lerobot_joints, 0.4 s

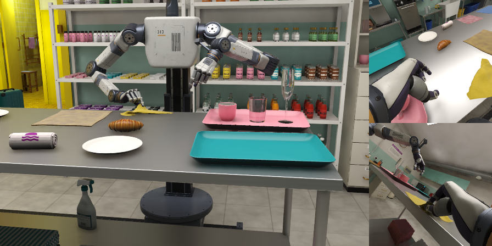R joints -24 51 -29 121 11 22 15, 345 -102 926, 53 65 -55, 37 40 84, 0, tips 15 38 125, 18 50 125, 6 43 66, -10 41 59, -21 40 53. L joints 30 60 -30 128 63 -66 49, 471 176 1052, -7 -42 -90, -98 18 0, 32, tips 15 -15 124, 15 -79 125, 6 -43 75, -10 -40 66, -21 -39 59. Torso joints 771. Base. Camera 2134 417 1288, -96 -16 -24, -17 99 -1
{"right_j1.pos": -24.5, "right_j2.pos": 50.6, "right_j3.pos": -29.1, "right_j4.pos": 120.9, "right_j5.pos": 11.3, "right_j6.pos": 22.3, "right_j7.pos": 15.1, "right_grip.pos": 0, "right_thumb_x.pos": 15.4, "right_thumb_y.pos": 38.4, "right_thumb_z.pos": 125.2, "right_index_x.pos": 17.5, "right_index_y.pos": 49.6, "right_index_z.pos": 125.2, "right_middle_x.pos": 6.4, "right_middle_y.pos": 43.2, "right_middle_z.pos": 66.1, "right_ring_x.pos": -9.9, "right_ring_y.pos": 40.5, "right_ring_z.pos": 59.3, "right_little_x.pos": -21.2, "right_little_y.pos": 39.7, "right_little_z.pos": 53.2, "left_j1.pos": 30.2, "left_j2.pos": 59.6, "left_j3.pos": -29.8, "left_j4.pos": 128.2, "left_j5.pos": 62.9, "left_j6.pos": -65.6, "left_j7.pos": 49.4, "left_grip.pos": 33, "left_thumb_x.pos": 14.8, "left_thumb_y.pos": -14.5, "left_thumb_z.pos": 124.0, "left_index_x.pos": 15.2, "left_index_y.pos": -79.5, "left_index_z.pos": 125.1, "left_middle_x.pos": 5.7, "left_middle_y.pos": -43.2, "left_middle_z.pos": 74.5, "left_ring_x.pos": -9.8, "left_ring_y.pos": -40.5, "left_ring_z.pos": 65.8, "left_little_x.pos": -21.3, "left_little_y.pos": -39.3, "left_little_z.pos": 59.3, "t1.pos": 770.9, "forward.pos": 0.0, "left.pos": 0.0, "turn_left.pos": 0.0}

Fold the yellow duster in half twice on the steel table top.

{"right_j1.pos": -16.0, "right_j2.pos": 57.0, "right_j3.pos": -30.1, "right_j4.pos": 132.6, "right_j5.pos": 18.9, "right_j6.pos": -3.3, "right_j7.pos": 23.6, "right_grip.pos": 0, "right_thumb_x.pos": 16.0, "right_thumb_y.pos": 57.3, "right_thumb_z.pos": 118.7, "right_index_x.pos": 19.8, "right_index_y.pos": 33.4, "right_index_z.pos": 118.2, "right_middle_x.pos": 6.4, "right_middle_y.pos": 44.2, "right_middle_z.pos": 63.1, "right_ring_x.pos": -9.9, "right_ring_y.pos": 41.5, "right_ring_z.pos": 56.3, "right_little_x.pos": -21.1, "right_little_y.pos": 40.5, "right_little_z.pos": 51.9, "left_j1.pos": 30.3, "left_j2.pos": 59.6, "left_j3.pos": -29.9, "left_j4.pos": 128.2, "left_j5.pos": 62.9, "left_j6.pos": -65.6, "left_j7.pos": 49.3, "left_grip.pos": 33, "left_thumb_x.pos": 14.9, "left_thumb_y.pos": -14.4, "left_thumb_z.pos": 124.0, "left_index_x.pos": 14.4, "left_index_y.pos": -79.4, "left_index_z.pos": 125.0, "left_middle_x.pos": 5.7, "left_middle_y.pos": -43.2, "left_middle_z.pos": 74.6, "left_ring_x.pos": -9.8, "left_ring_y.pos": -40.5, "left_ring_z.pos": 65.9, "left_little_x.pos": -21.0, "left_little_y.pos": -39.3, "left_little_z.pos": 59.4, "t1.pos": 770.9, "forward.pos": 0.0, "left.pos": -0.2, "turn_left.pos": 0.0}
